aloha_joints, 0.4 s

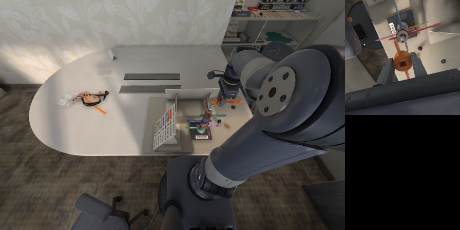R joints 15 10 97 0 73 75, 395 -90 374, -1 -1 -100, 100 0 -1, 36. Torso joints 545. Base. Head 0 56. Camera 11 153 818, 56 0 -83, 0 -100 0
[0.259, 0.177, 1.687, -0.008, 1.282, 1.315, 0.33, 0.545, 0.000, 0.000, 0.000, -0.002, 0.979]

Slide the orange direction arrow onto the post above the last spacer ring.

[0.173, 0.195, 1.709, -0.001, 1.241, 1.399, 0.00, 0.545, 0.000, 0.000, 0.000, -0.001, 0.979]
